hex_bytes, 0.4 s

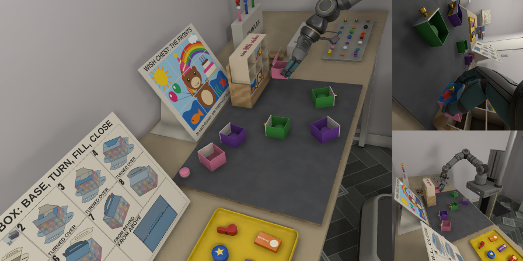R 197 598 1030, -47 83 29, -51 1 -86, 48, tips 13 5 105, 18 65 105, 3 66 106. Base. Camera 677, -12 61 79, 98 19 0

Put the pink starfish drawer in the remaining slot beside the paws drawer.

75D7FF868800800800967800800800800800800800800800800800800
